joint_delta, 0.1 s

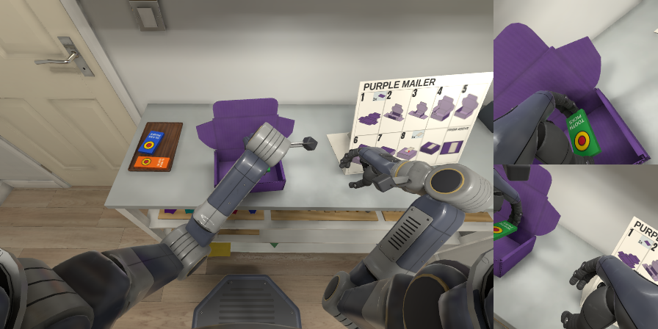R joints 24 11 14 125 36 -101 -24, 408 -282 933, 15 19 -97, 98 11 17, 42, tips 15 18 124, 24 75 126, 7 75 126, -10 41 66, -21 39 60. L joints -30 33 -15 91 -20 -98 43, 483 -47 894, 0 0 -100, -100 -9 0, 69, tips 15 -5 125, 23 -89 125, 6 -90 125, -10 -42 56, -22 -41 51. Torso joints 565. Base. Head 0 55. Camera 105 -2 1415, 57 0 -82, 0 -100 0

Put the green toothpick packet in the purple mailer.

Rt500500500i500500500m500500500r500500500l501500500 L486482494444493564543485t501481499i499512500m500510499r500500500l500500500 B500500500
